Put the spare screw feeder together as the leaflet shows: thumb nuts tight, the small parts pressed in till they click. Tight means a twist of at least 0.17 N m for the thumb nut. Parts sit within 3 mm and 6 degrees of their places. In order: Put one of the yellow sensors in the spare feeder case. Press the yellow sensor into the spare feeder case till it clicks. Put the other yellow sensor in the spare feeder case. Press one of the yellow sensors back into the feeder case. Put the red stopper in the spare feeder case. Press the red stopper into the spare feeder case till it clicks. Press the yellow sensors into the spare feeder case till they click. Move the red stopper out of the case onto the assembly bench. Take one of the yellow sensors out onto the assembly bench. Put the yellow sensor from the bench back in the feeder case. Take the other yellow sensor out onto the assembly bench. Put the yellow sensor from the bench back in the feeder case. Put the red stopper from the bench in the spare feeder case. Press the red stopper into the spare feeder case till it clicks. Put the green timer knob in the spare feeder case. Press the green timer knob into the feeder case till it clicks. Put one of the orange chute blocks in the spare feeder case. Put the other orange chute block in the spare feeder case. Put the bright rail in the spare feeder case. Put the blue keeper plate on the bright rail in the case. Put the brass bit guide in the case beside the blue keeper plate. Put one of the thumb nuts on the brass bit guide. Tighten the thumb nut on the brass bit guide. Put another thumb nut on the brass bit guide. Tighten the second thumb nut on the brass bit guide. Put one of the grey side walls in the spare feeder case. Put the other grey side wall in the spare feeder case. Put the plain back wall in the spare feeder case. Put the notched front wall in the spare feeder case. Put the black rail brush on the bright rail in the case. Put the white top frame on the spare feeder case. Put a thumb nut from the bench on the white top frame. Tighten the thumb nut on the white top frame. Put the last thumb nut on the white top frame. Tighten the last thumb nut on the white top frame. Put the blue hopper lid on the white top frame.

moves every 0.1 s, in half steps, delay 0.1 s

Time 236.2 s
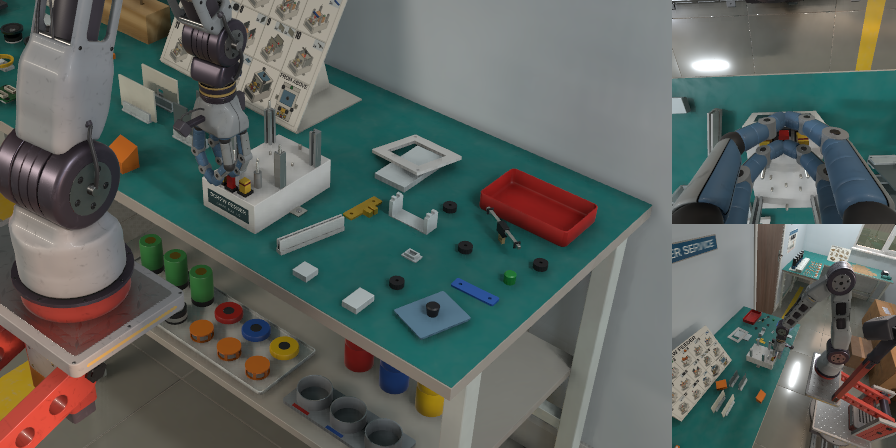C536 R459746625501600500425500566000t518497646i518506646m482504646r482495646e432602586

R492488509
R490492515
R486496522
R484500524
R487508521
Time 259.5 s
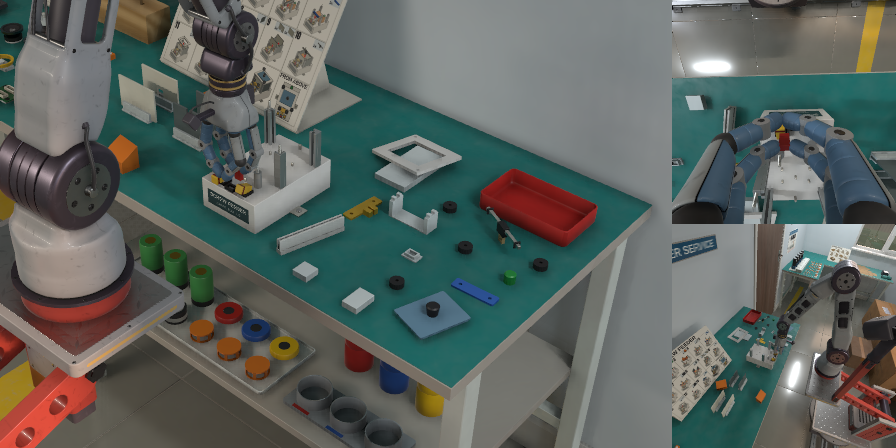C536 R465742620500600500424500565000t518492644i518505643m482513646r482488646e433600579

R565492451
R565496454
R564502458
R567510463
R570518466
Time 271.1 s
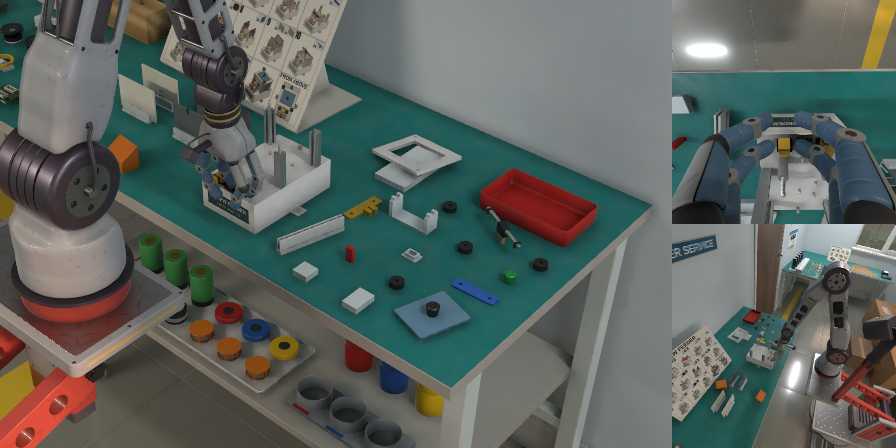C536 R463752620507599508423500564021t518482647i518518646m482518647r482482646e436603587

Rt500502500i500498500m500498500r500502500
Rt500505499i500494498m500494498r500506498
Rt500502500i500498500m500498500r500502500
Rt500504501i500497501m500496501r500503501
Rt500503501i500498501m500502501r500498501
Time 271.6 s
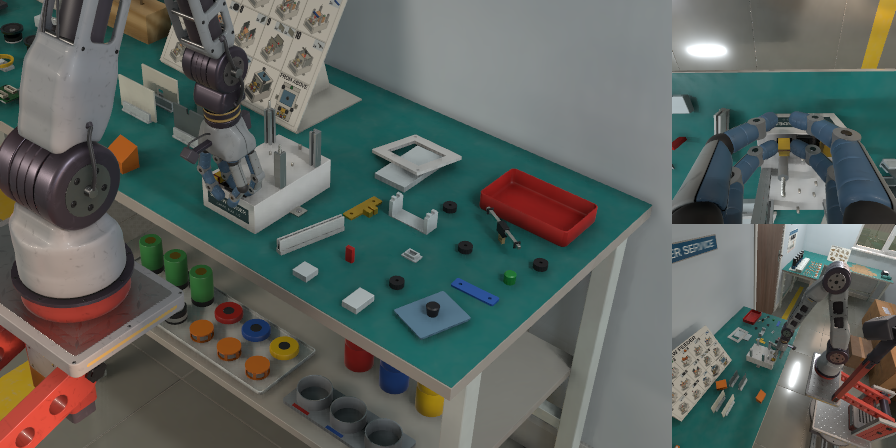C536 R463752620507599508423500564012t518486646i518514646m482514646r482485646e436603587

Rt500504500i500496500
Rt500502498i500497498m500495498r500504498
Rt500506497i500491496m500487496r500512496
Rt500510496i500486494m500482493r500518494
Rt500509496i500487495m500483493r500517493
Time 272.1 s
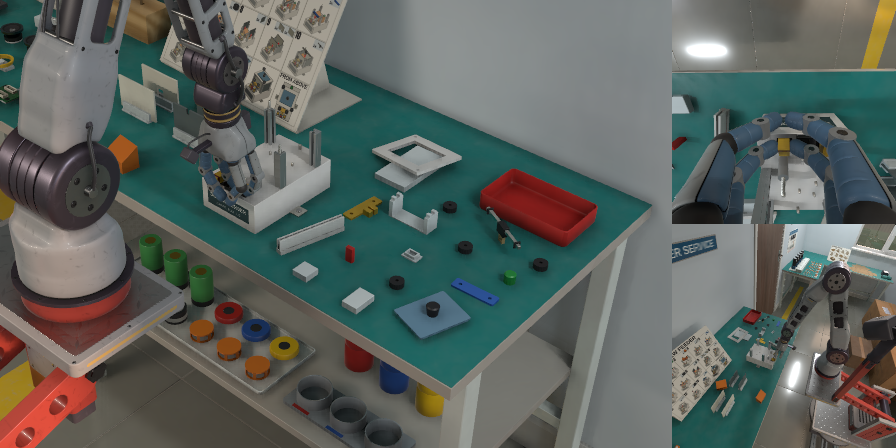C536 R463752620507599508423500564000t518493644i518506644m482512646r482487646e436603587

Ri500491496
Rt500506497
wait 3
R500498500
R499494499
R499490499
R499486499
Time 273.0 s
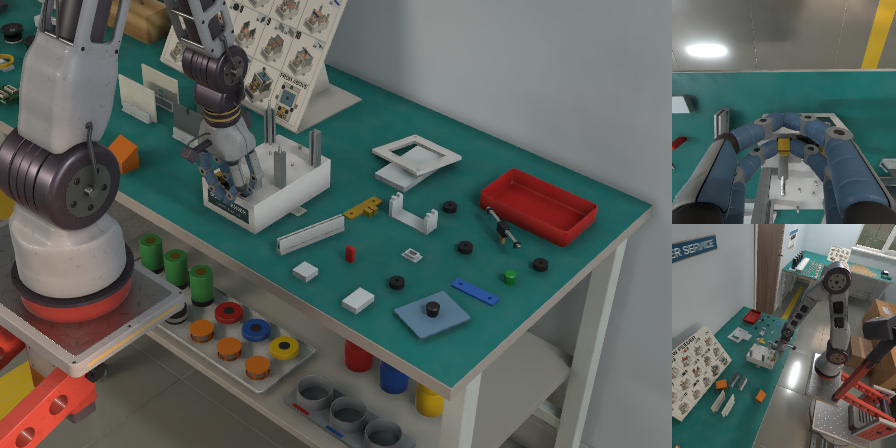C536 R463752620507599508423500564000t518494644i518505644m482512646r482487646e436602586

R499482499
R499478499
R499480499
R500482497
R500488497
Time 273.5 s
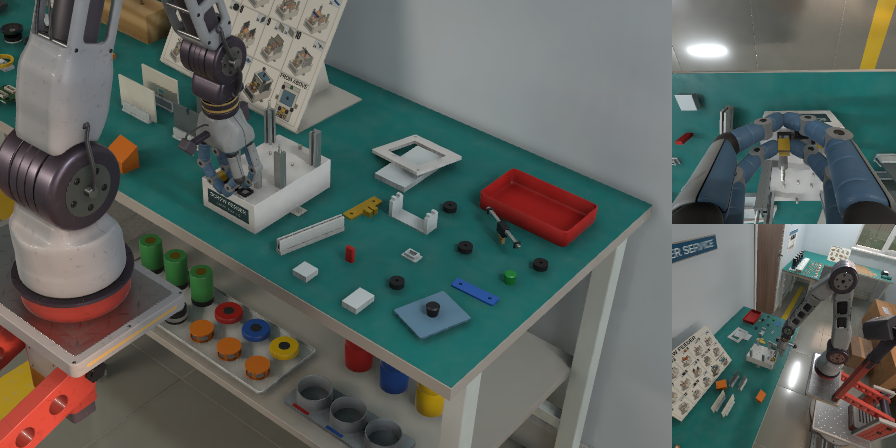C536 R463747620507599508423500564000t518494644i518505644m482512646r482487646e432600581

hold
hold
hold
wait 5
R495498503499500501500
R488494508496500504500
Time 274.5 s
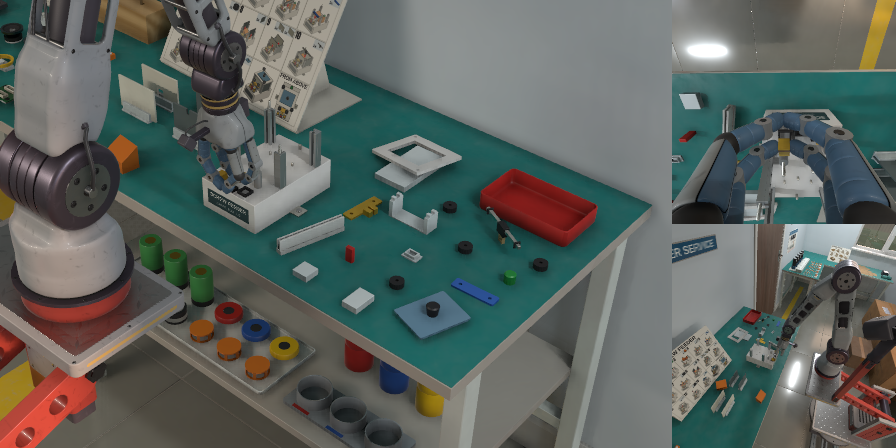C536 R463746620507599508423500564000t518494644i518505644m482512646r482487646e431600580

R474488514492500506500
R461484519489502509500
R451486526487502512500
R445492532485502514500
R441500539485500514500
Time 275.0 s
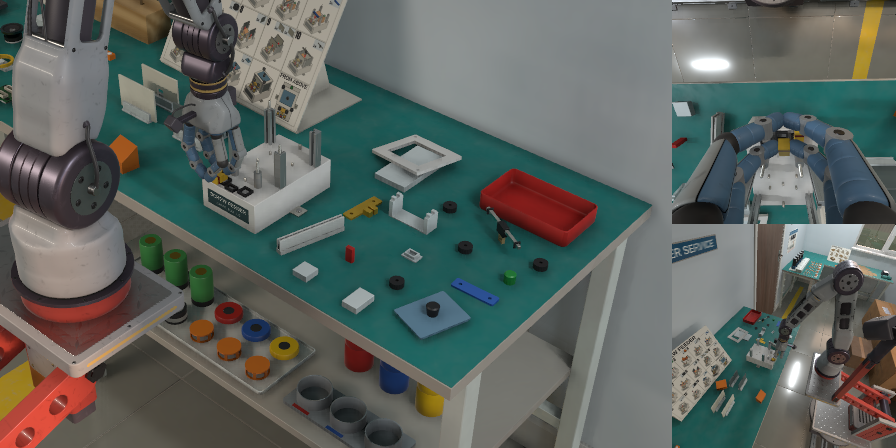C536 R453743625499600498424500565000t518494644i518505644m482512646r482487646e428600583

R439504542485500514500
R439506542485500514500
R443504540485500514500
R451508537484500515500
R461512532480500517500
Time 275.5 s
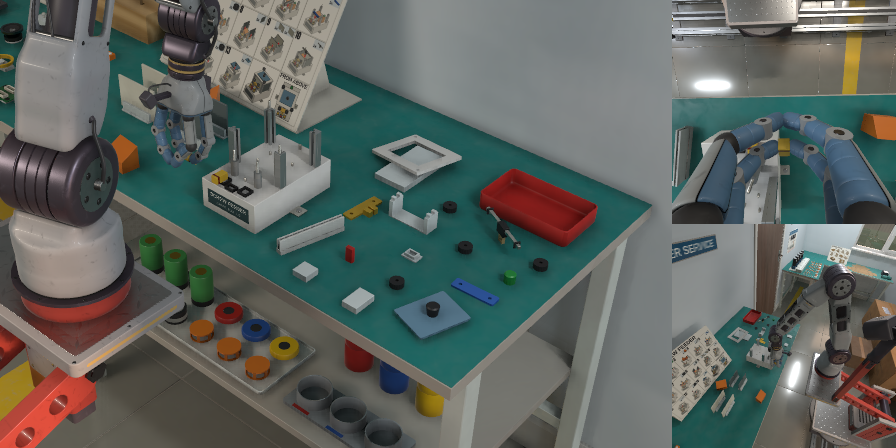C536 R438744635487598485424500565000t518494644i518505644m482512646r482487646e427604595

R472518526477500520500
R480522520476500521500
R484526515476500521500
R484526515476500521500
R485526516474500523500
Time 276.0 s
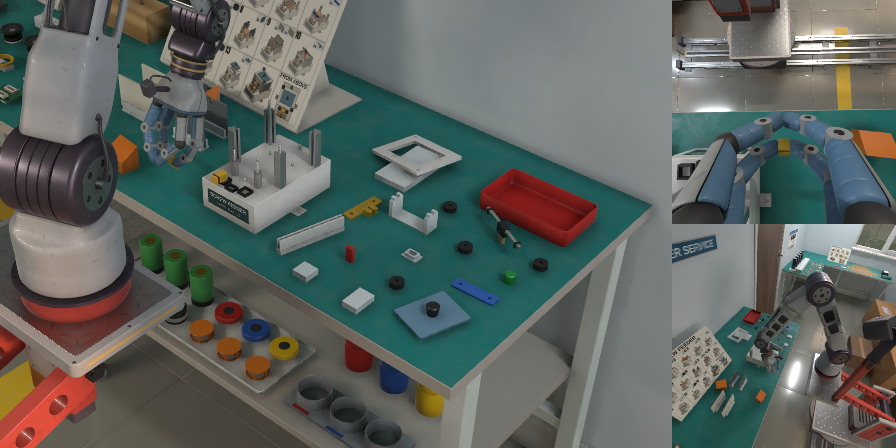C536 R432749639471589466424500565000t518494644i518505644m482512646r482487646e432614612

R486526519474500523500
R490532515473500521500
R492538509474500520500
R498544506478500518500
R499542504484500515500
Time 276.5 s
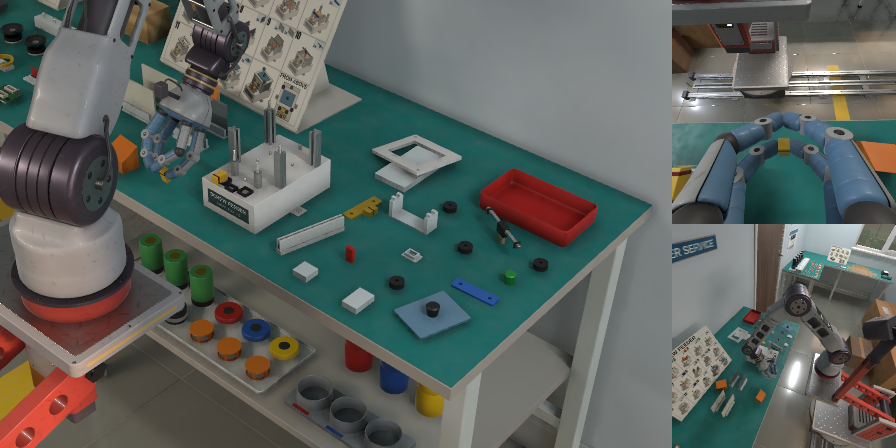C536 R429757642456573448423500564000t518494644i518505644m482512646r482487646e439630629

R501534501489500509500
R501522499
R501510499
R500504500
hold
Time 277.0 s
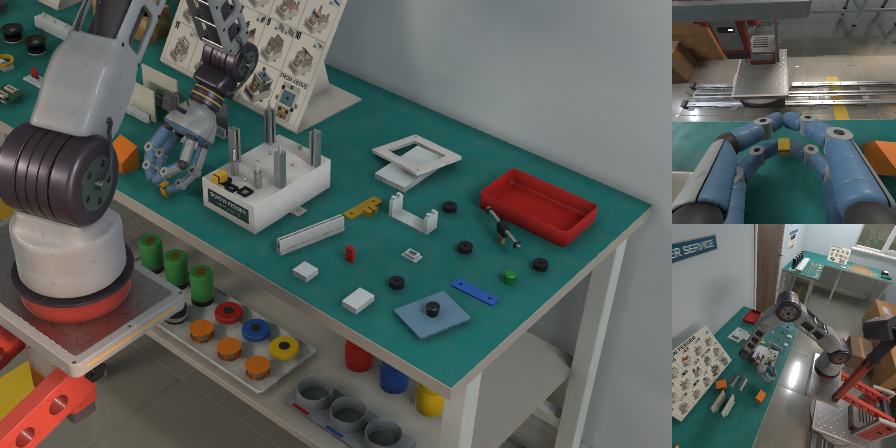C536 R429762642453569444423500564000t518494644i518505644m482512646r482487646e442636634

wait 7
R500504500
R501506501
Rt500501499i500497498m500489495r500510496
Rt500492501i500507501m500500499r500500499
Rt500486502i500515503m500508500r500493500
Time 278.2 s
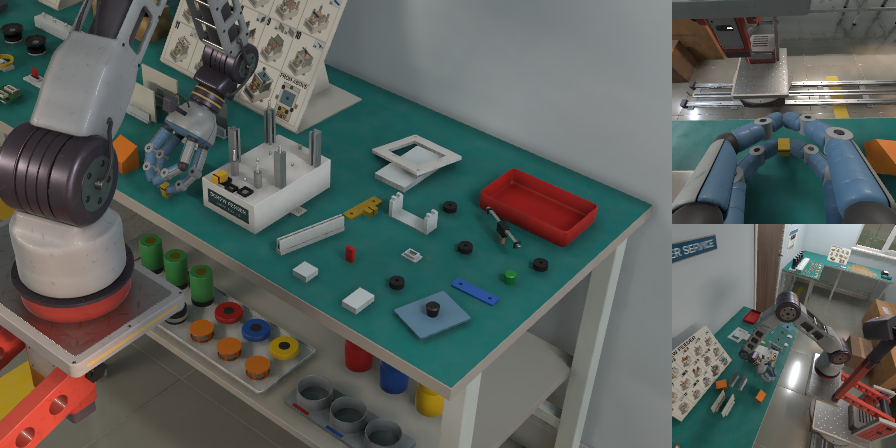C536 R429763642453569445423500564000t518493644i518506643m482512646r482487646e442637634

Rt500487502m500509500r500492500
Ri500510502m500509501r500492501
Rm500504501r500496501
hold
Rm500499500
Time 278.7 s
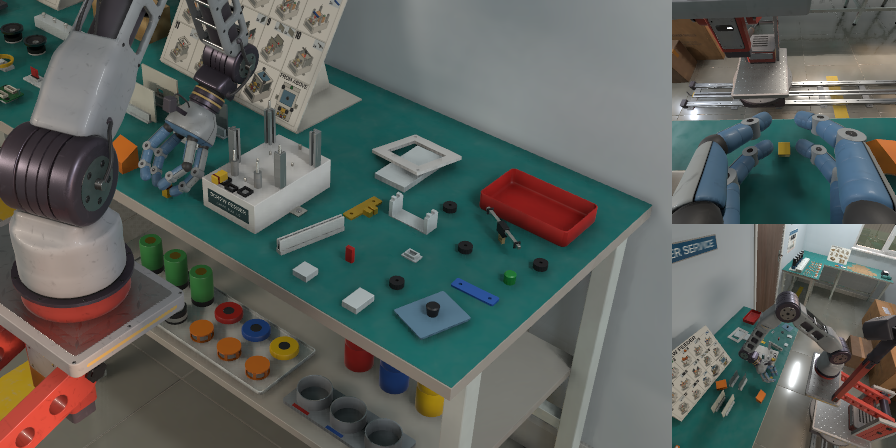C536 R429763642453569445423500564026t518479647i518521646m482521647r482479647e442637634

Rr500501500
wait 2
R499500499507500495500
R497502497513500488500
R496500496519500485500
R496502496520500483500
R497500495524500482500
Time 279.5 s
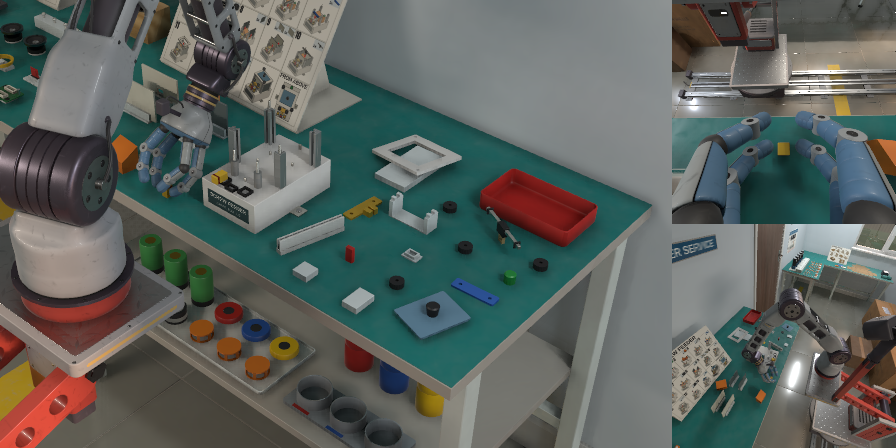C536 R429763642460578453424500564026t518479647i518521646m482521647r482479647e439631630

R495502493526500480500
R496502496527500479500
R496504496526502477500
R496504496526500477500
R496504496527500479500
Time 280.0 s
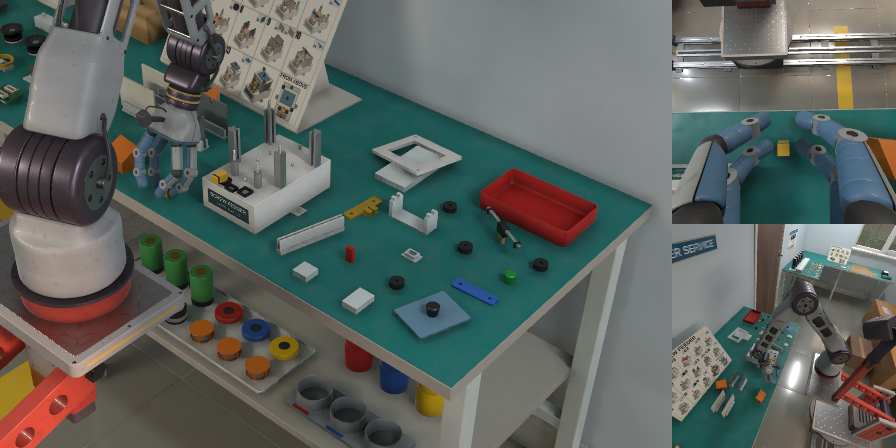C536 R428765641476593472424500565026t518479647i518521646m482521647r482479647e432621621

R496504496527500479500
R497504495526500480500
R497504495523500480500
R498502496522500482500
R497504497520500483500
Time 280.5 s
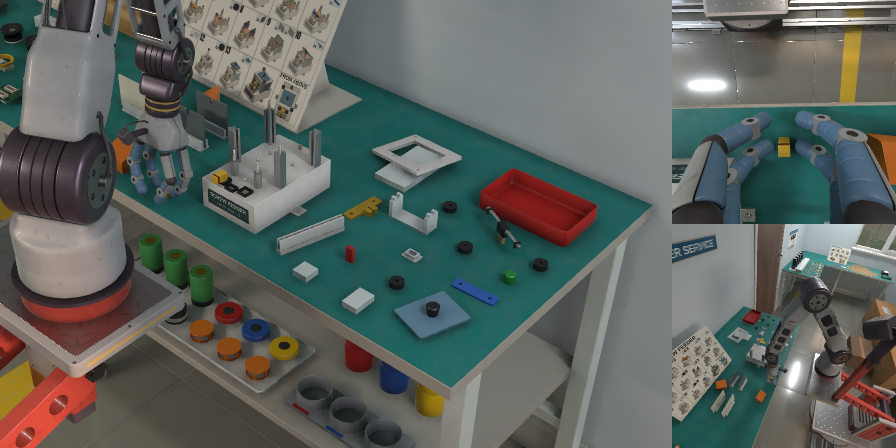C536 R428766641493599492424500565026t518479647i518521646m482521647r482479647e425614615

R499504499518500486500
R499504499511500491500
hold
R500500500
hold
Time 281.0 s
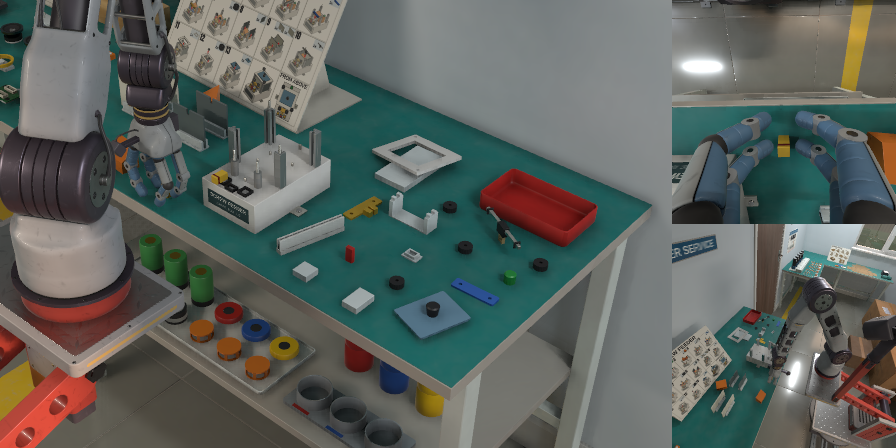C536 R428767641500600500424500565026t518479647i518521646m482521647r482479647e423613614

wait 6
R501498501500502500500m500499500r500501500
Rt500504499i500495498m500494498r500506498
R501498501500502500500t500501500i500499500m500498500r500502500
Rt500501500
Rt500503499i500495499m500495499r500505499
Rt500501500i500500501m500499500r500501500
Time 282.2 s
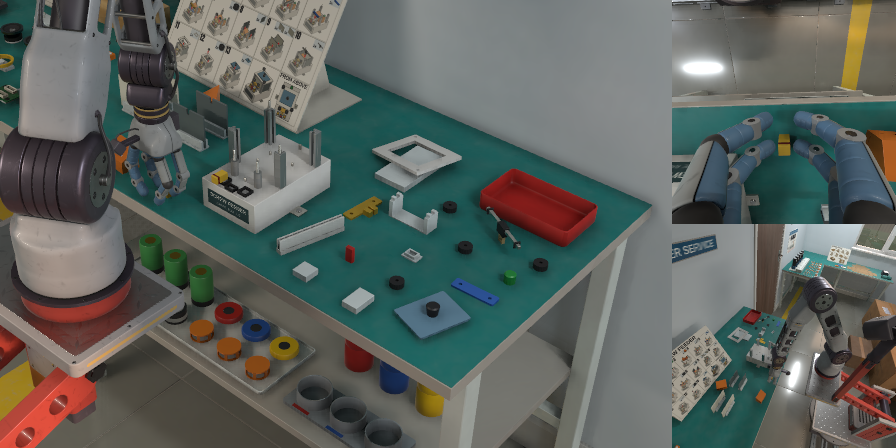C536 R428766641500600500425500566021t518481646i518518646m482518646r482482646e423613614

Ri500499500m500499500r500501500
Rt500504499i500494498m500494498r500506498
Rt500500501i500499501m500501501r500499501
Rt500501500i500498500m500499500r500501500
Rt500503499i500495498m500494498r500506498
Rt500509497i500487495m500486495r500514495
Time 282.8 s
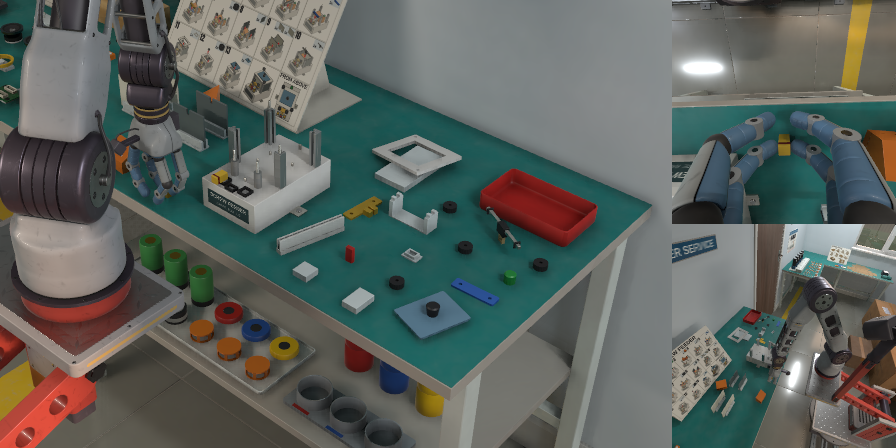C536 R428766641500600500424500566016t518483646i518515646m482515646r482485646e423613614

Rt500510496i500486494m500485494r500515494
Ri500490496
Ri500495498
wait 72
R500492500t500510495i500486492m500475487r500525487
R503480500t500520489i500473482m500463476r500537476
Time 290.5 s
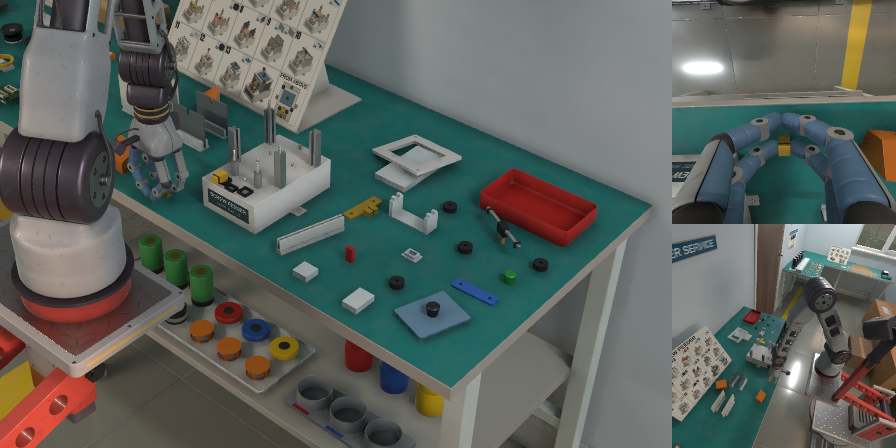C536 R428766641500600500424500566000t518491643i518504642m482513645r482488645e423613613

R504460498t500522486i500471479m500460472r500540472
R508442497
R515424495
R525418493501500501500
R533422487t500521487
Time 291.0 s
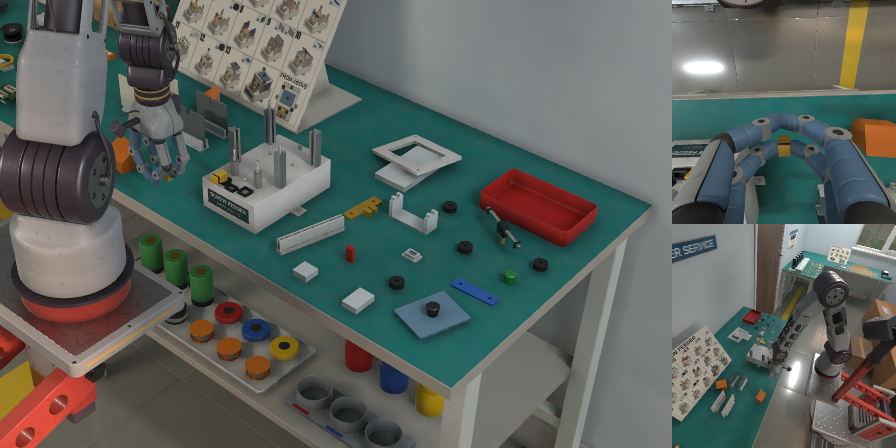C536 R431753640500600500424500566000t518493643i518502641m482512645r482489645e421604597

R541434481501498501500
R558460471
R574484462
R581500457
R581502457
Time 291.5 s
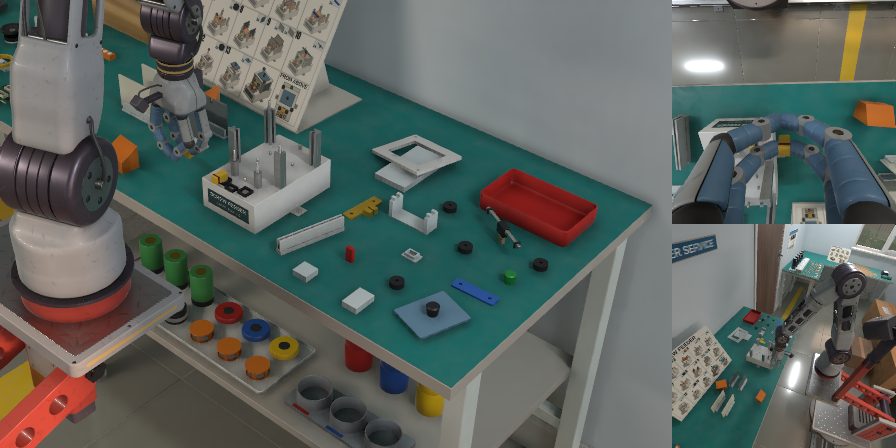C536 R444742633499600502424498565000t518493643i518502641m482512645r482489645e425600584

R581506460
R580512461
R566522468
R551532476
R528532487
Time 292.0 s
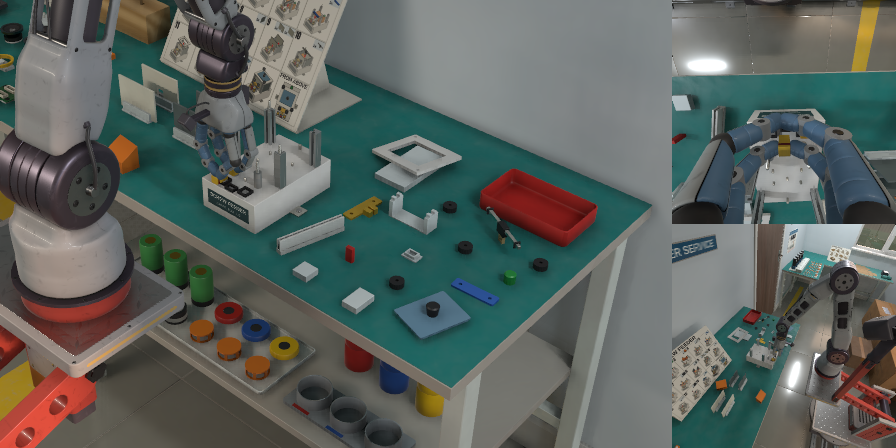C536 R463745623498600502424498565000t518493643i518502641m482512645r482489645e435602585

R512526495
R500514500500500497500
hold
hold
hold
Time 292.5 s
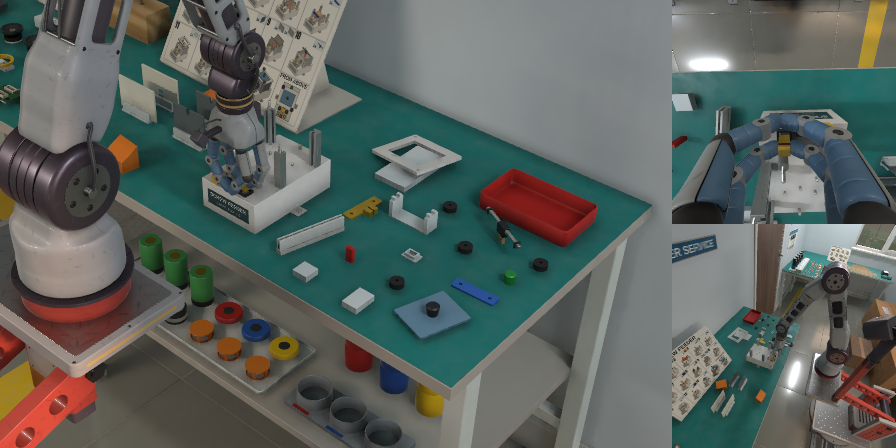C536 R465749622500600501424499565000t518493643i518502641m482512645r482489645e437603587

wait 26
R500502500
R500504500500498497500
hold
hold
hold
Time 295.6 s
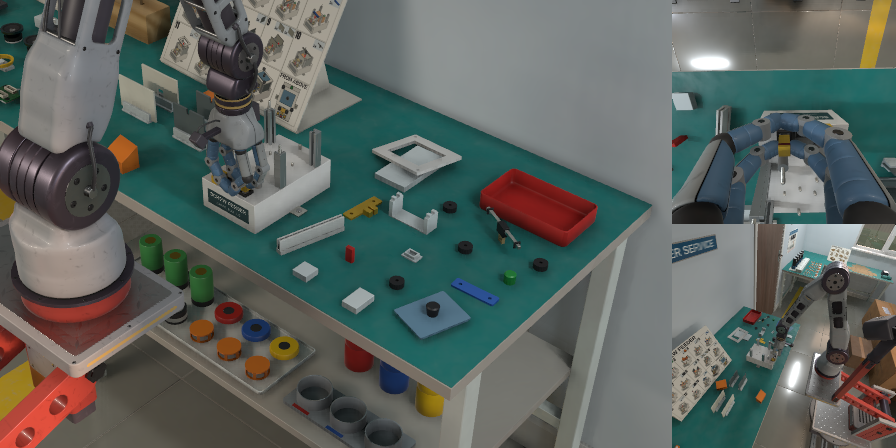C536 R465750622501600501423500564000t518493643i518502641m482512645r482489645e437603588

hold
hold
hold
hold
hold
hold
hold
hold
hold
hold
hold
hold
hold
hold
hold
hold
hold
hold
hold
hold
hold
hold
hold
hold
hold
hold
hold
hold
hold
hold
hold
hold
hold
hold
hold
hold
hold
hold
hold
hold
hold
hold
hold
hold
R499502499
R497504497
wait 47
R503500500
R503502500
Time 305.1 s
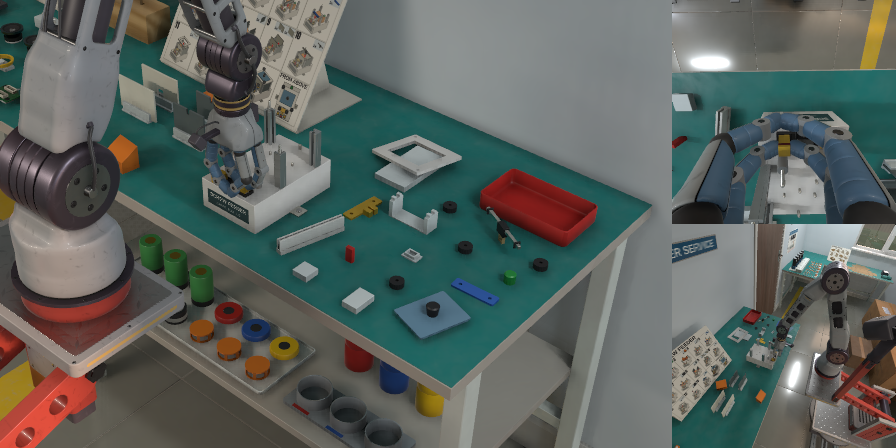C536 R465750622501600501423500564000t518493643i518502641m482512645r482489645e437603588

R500504500
hold
hold
hold
hold
hold
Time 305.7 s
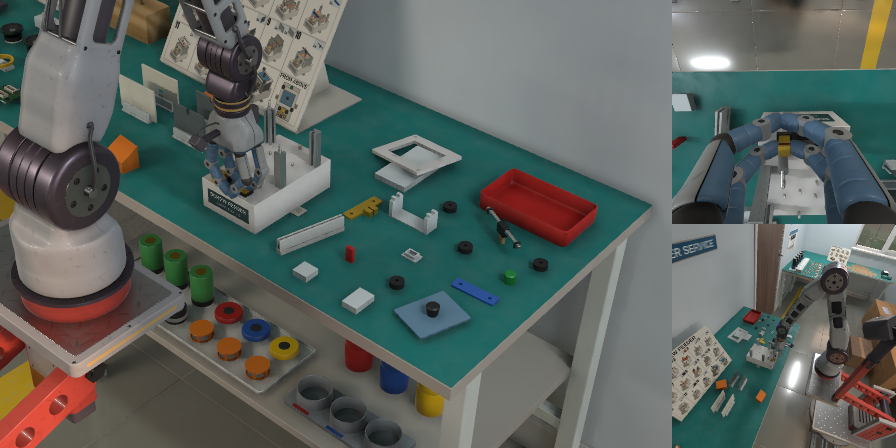C536 R465751622501600501423500564000t518493643i518502641m482512645r482489645e438604588

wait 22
R500504500
R500508500
R500510500
R500510500
R499510499m500461473
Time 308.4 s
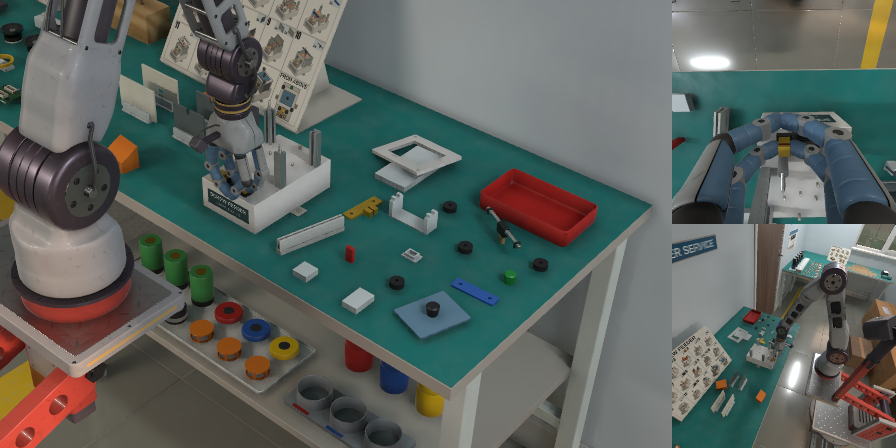C536 R465752622501600501423500564000t518493643i518502641m482512644r482489644e438604589

R499512499r500539473
R499516499
R500518500
Rm500461474r500539474
hold
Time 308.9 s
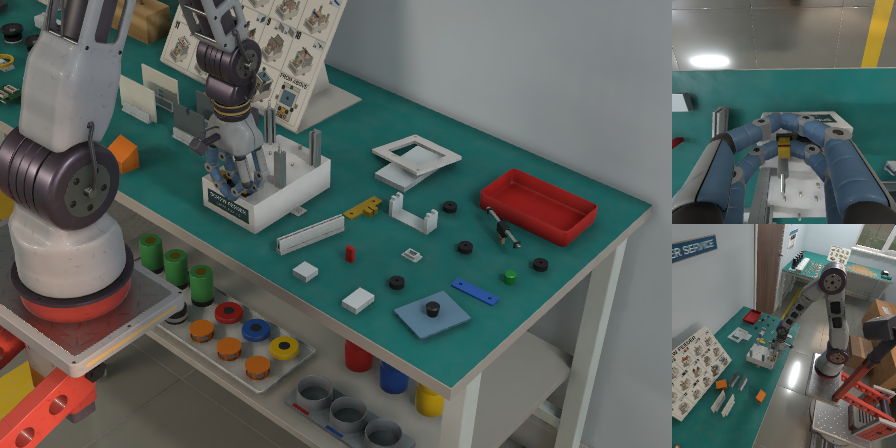C536 R465752622502600502423500564000t518493643i518502641m482511644r482489644e439604590

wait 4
R499510499
R499506499
R500506500
R500506500
hold
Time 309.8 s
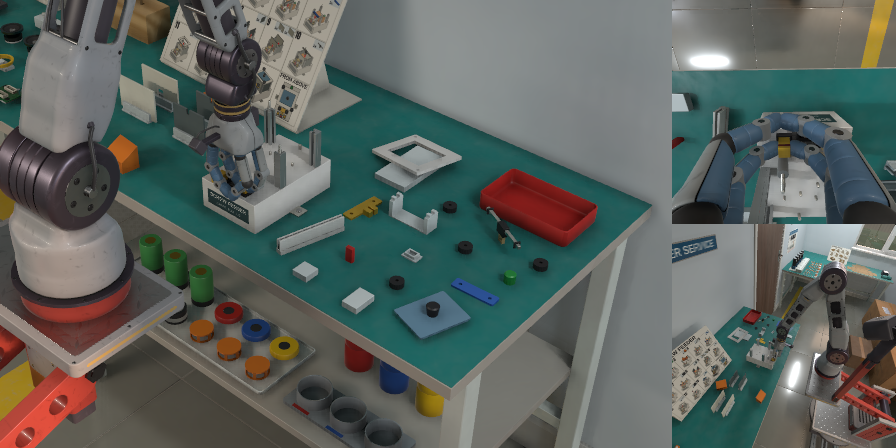C536 R465752622501600502423500564000t518493643i518502641m482511644r482489644e439604589

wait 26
R500504500i500473480
Rt500514492i500481488m500470483r500530483
Rt500501500i500499500m500489496r500511496
Rt500491504i500514505m500504502r500496502
Rt500490503i500515505m500506502r500494502
Rm500507502r500493502
Rt500496501i500506502
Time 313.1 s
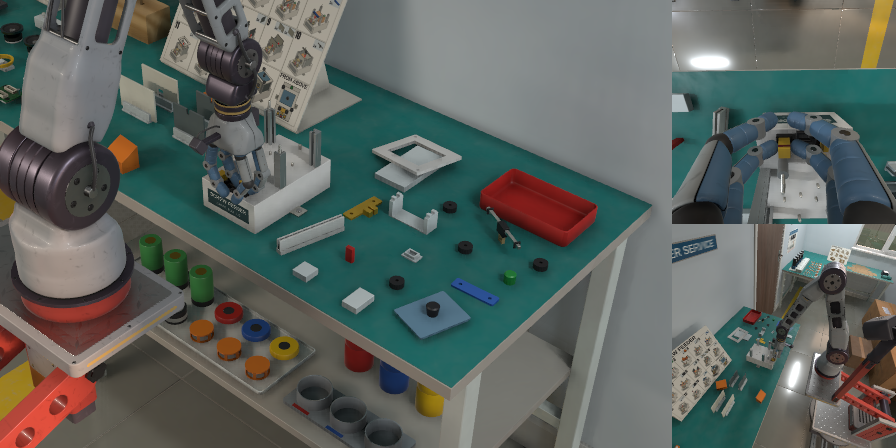C536 R465753622501600501423500564016t518483646i518515646m482516646r482483646e439604590

Rm500503501r500499501
Rm500503501
Rr500501500
hold
Rm500504502
R500498500
R500494500
R500490500
R499484501m500503501
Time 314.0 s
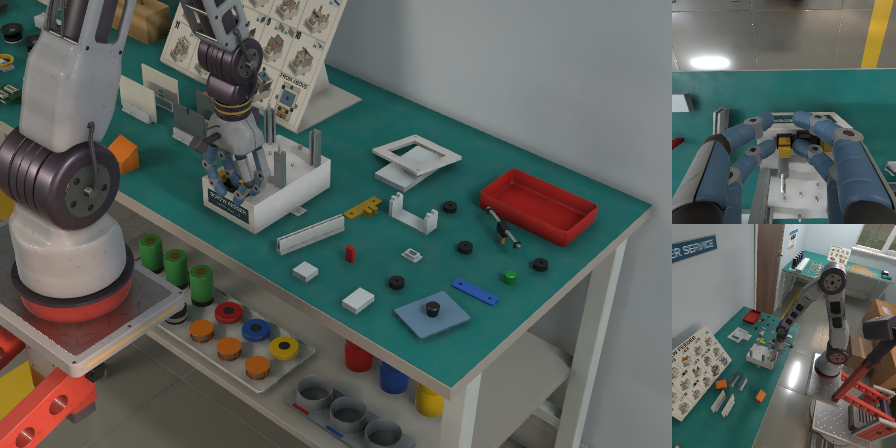C536 R465752622501600501423500564020t518482647i518517647m482519647r482482647e438604589

R497480500m500499499
R499476499m500498499
R500480500
R500488500
hold
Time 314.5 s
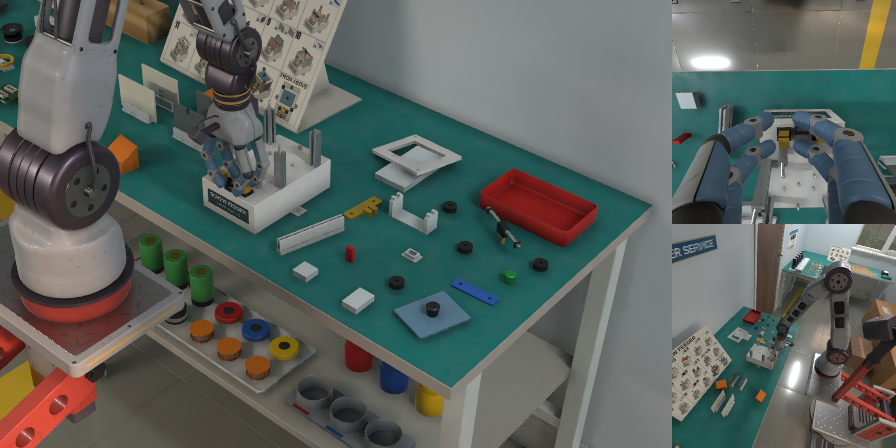C536 R465747622501600501423500564020t518482647i518517647m482518647r482482647e435602585

hold
hold
R496498502
R492494503i500501500
R483492507
R475490510501500499500r500499500
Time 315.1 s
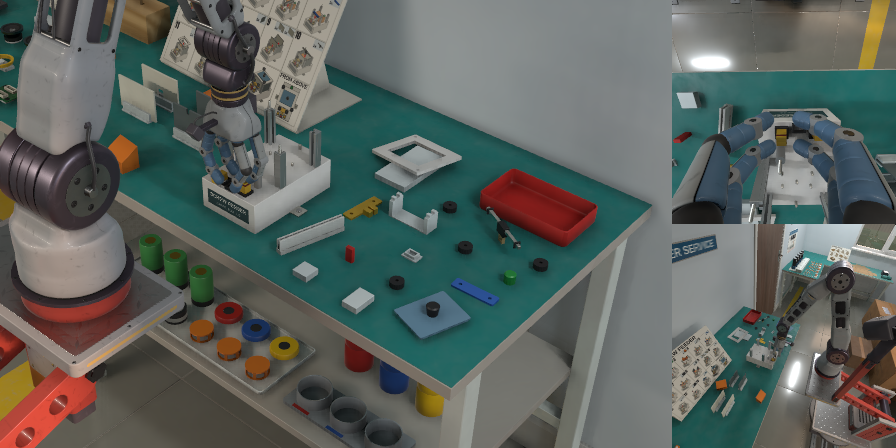C536 R463746623501600501423500564020t518482647i518518647m482518647r482482647e434601584

R465494515505502497500
R460496518508502494500t500499500i500501500m500501500
R460502518509502492500
R463508515508502494500
R475520510505502497500
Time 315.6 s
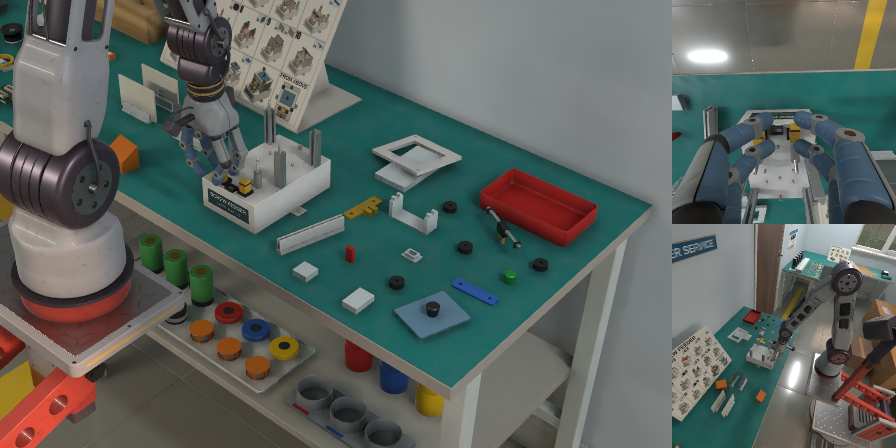C536 R454745627506600507424500565022t518481647i518519647m482519647r482481647e428600584

R486528506
R496526504
R499516501
R500508500
hold
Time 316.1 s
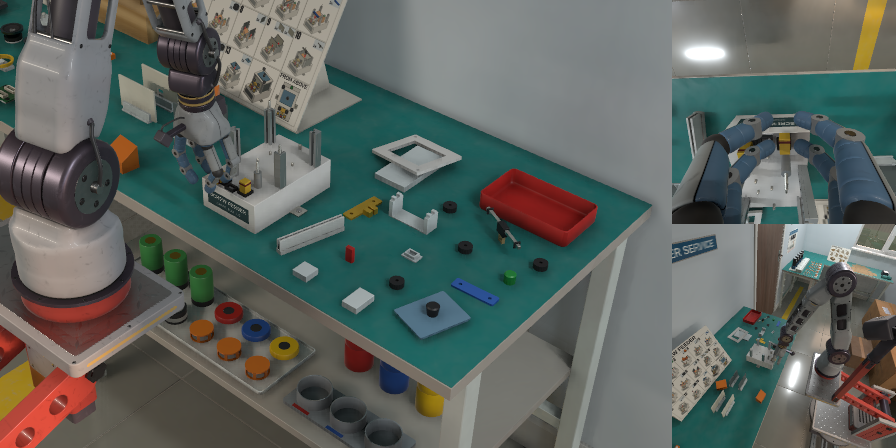C536 R452750628507599508425500566022t518481647i518519647m482519647r482481647e430602589

hold
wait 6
R499504501
R499510501
R499512501
R499510501
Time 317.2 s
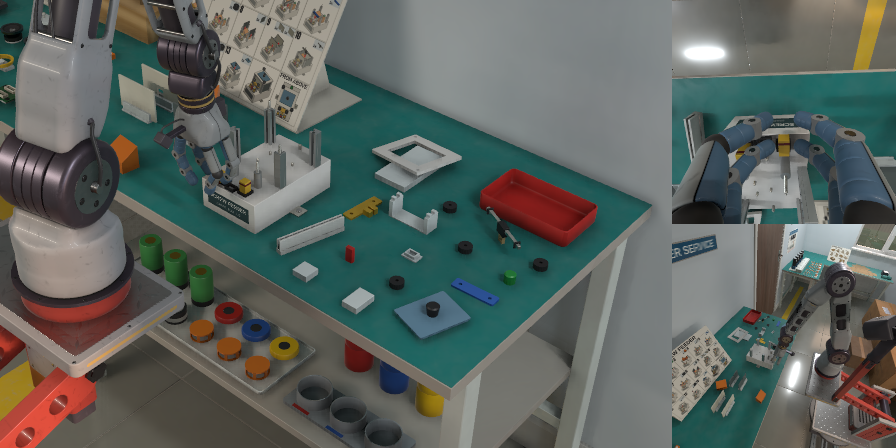C536 R452752628506599508425500566022t518481647i518519647m482519647r482481647e430603591

R499506501
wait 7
Rt500502500i500498500m500498500r500502500
Rt500503499i500496499m500496499r500504499
Rt500506498i500491497m500490497r500509497
Rt500502500i500498500m500497500r500502500
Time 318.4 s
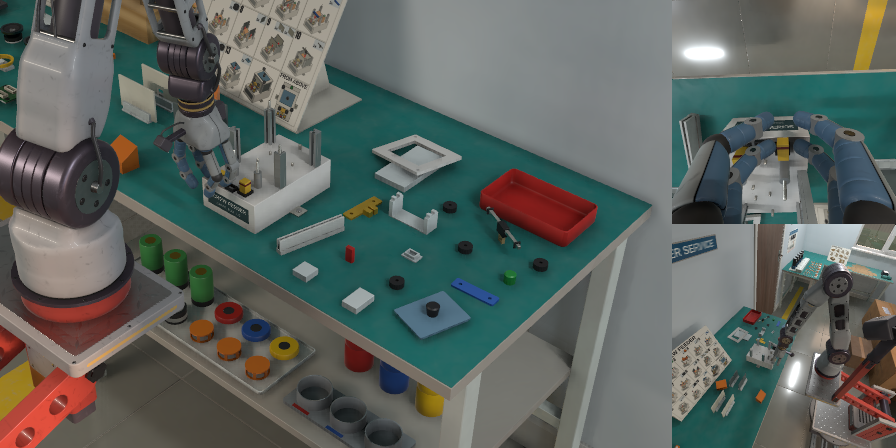C536 R452753629506599508425500566018t518483646i518517646m482517646r482484646e431603591

Rt500503501i500497501m500497501r500500501
Rt500502501i500498502m500502501r500498501
Rt500504500i500496500
Rt500502499i500497498m500495498r500505498
Rt500506498i500491496m500488496r500512496
